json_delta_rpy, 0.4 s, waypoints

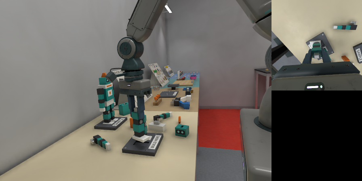R 482 21 137, 0 -1 -100, 96 -30 0, 31. Base. Camera 193 519 321, 49 -85 -17, -87 -48 -9

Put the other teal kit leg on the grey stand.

{"arm": {"position": {"x": 14.3, "y": -24.2, "z": -17.6}, "rotation": {"roll": 0.1, "pitch": 0.3, "yaw": 25.2}, "grip": 0.19}}
